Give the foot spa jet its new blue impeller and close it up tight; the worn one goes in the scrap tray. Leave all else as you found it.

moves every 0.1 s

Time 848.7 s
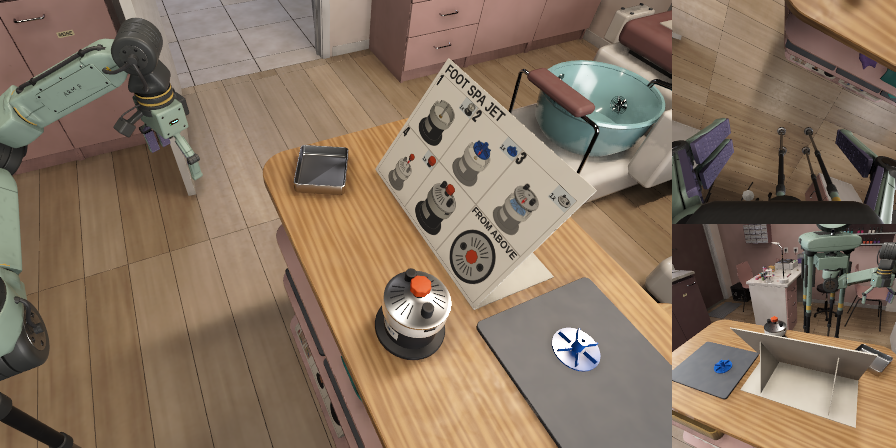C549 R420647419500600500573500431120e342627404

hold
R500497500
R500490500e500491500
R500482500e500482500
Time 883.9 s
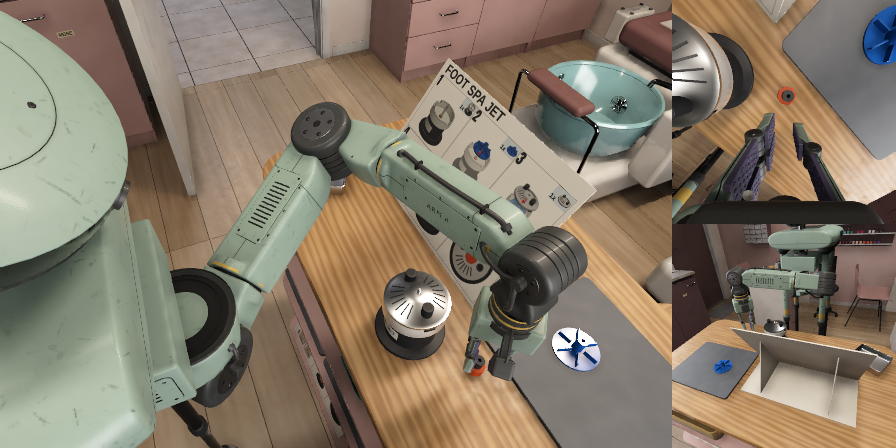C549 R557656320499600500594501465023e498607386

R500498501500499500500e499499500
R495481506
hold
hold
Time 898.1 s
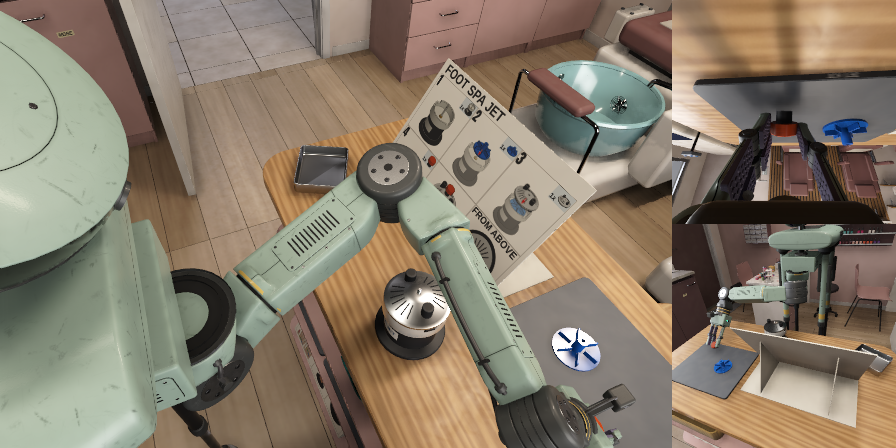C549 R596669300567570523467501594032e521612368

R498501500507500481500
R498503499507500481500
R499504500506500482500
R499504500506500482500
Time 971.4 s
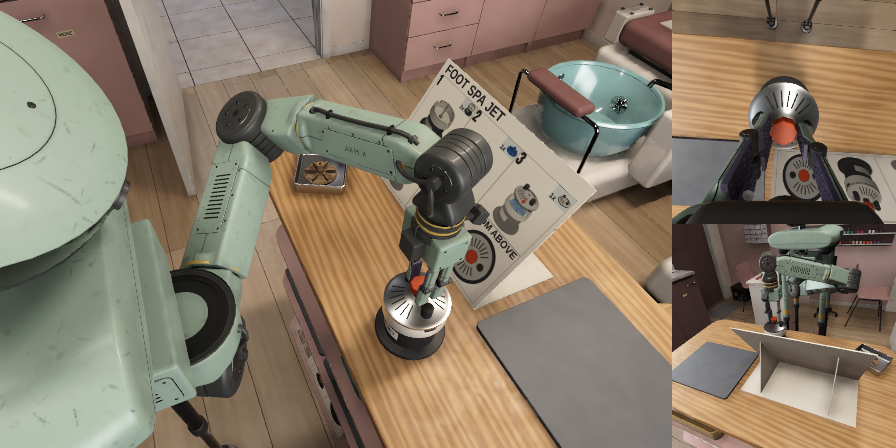C549 R535644346500600500454500589032e466610398

R500501500500501500516
hold
hold
hold
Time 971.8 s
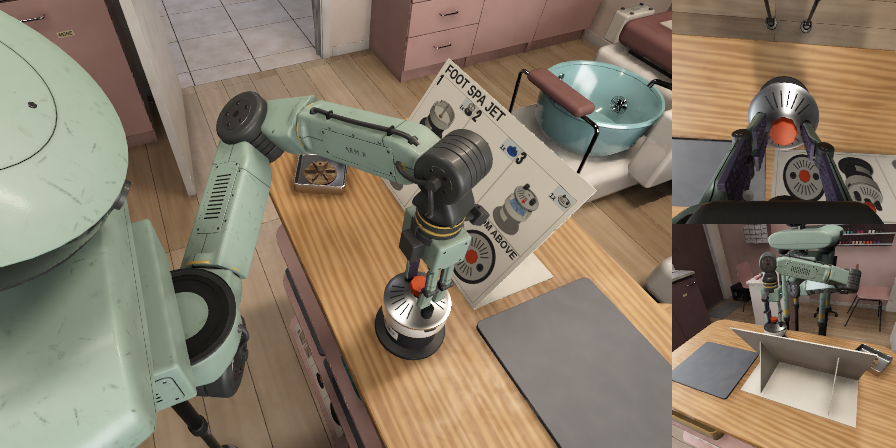C549 R535644346500600500455500589047e466611398

hold
hold
R500498500
R500490500
R500482499e500489496
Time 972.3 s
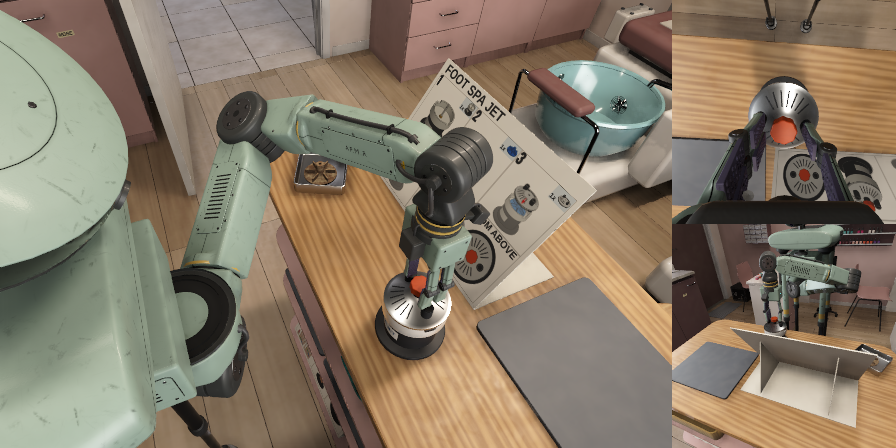C549 R535644346500600500455500589048e467610398

R498476499e499486495
R495474498500500500512e498485495
R488476495
R479479492
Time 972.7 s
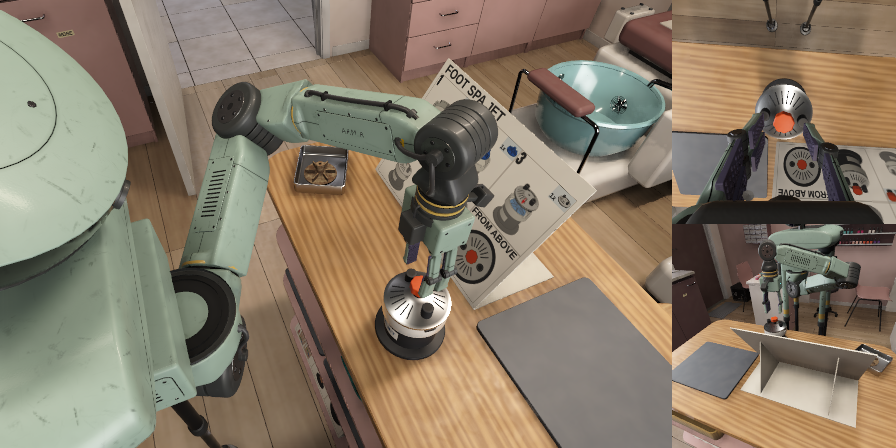C549 R532633345500600500455500589053e466604396

R470484489e483493499
R463487486e478493499
R460489485e477494499
R463490486e479495499
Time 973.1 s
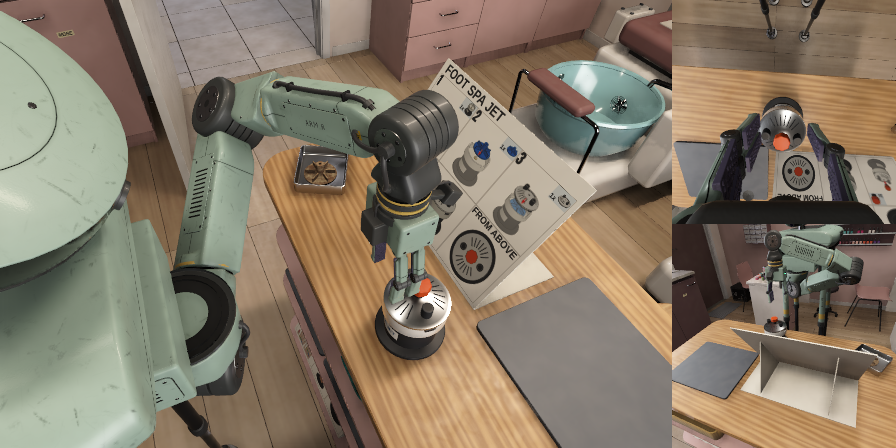C549 R518627339501600500455500589060e458602396

R470492489e484496499
R479494492e489497499
R488497495
R496499498
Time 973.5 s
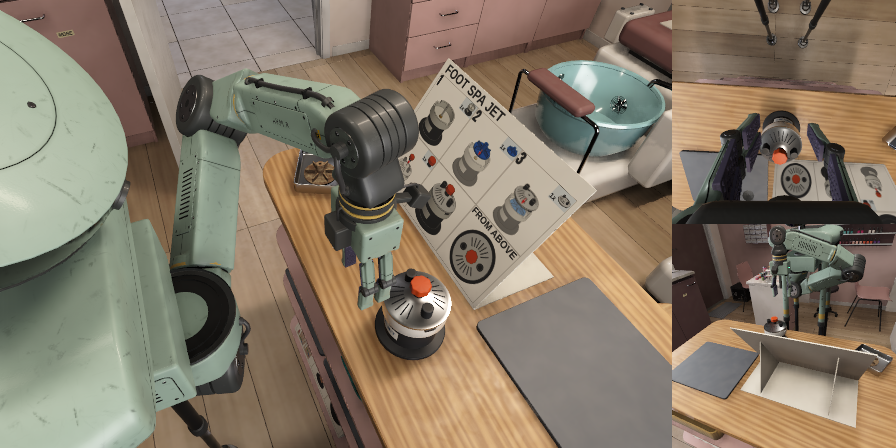C549 R509624335501600500455500589060e452600395

hold
hold
hold
hold
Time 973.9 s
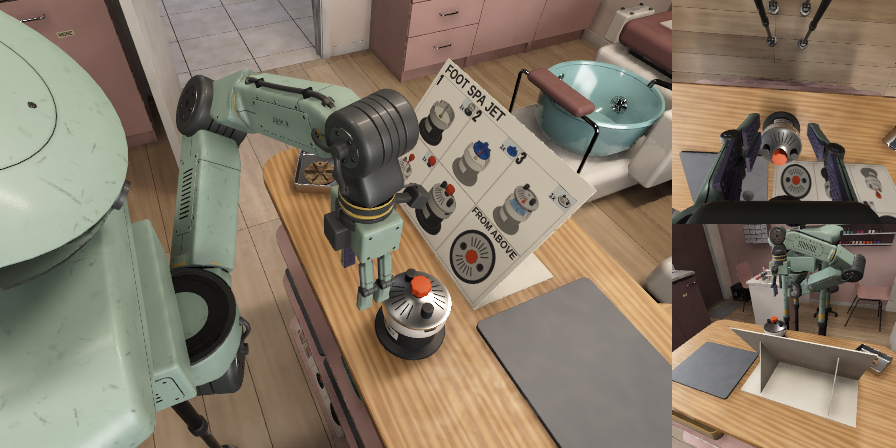C549 R509624335500600500455500589060e453600395

hold
hold
hold
hold
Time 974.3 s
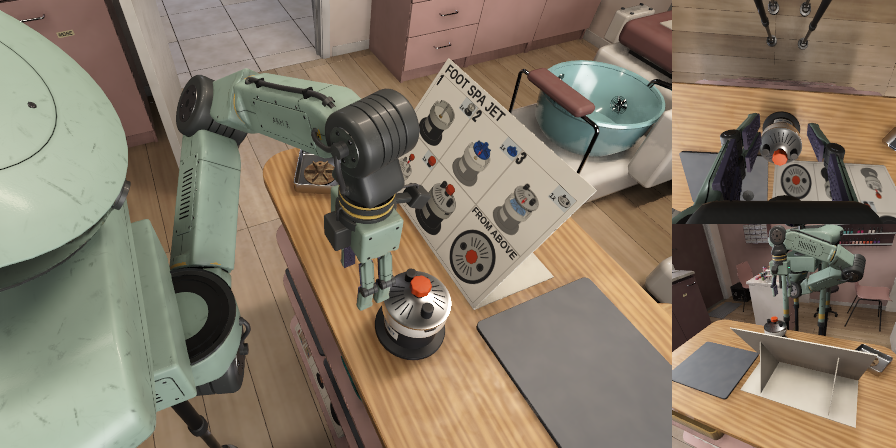C549 R509624335500600500455500589060e453600395

hold
hold
hold
hold
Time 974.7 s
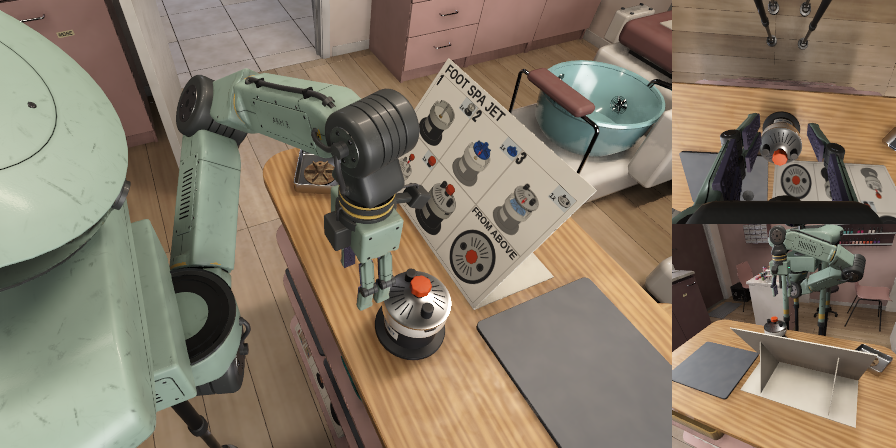C549 R509624335500600500455500589060e453600395

done
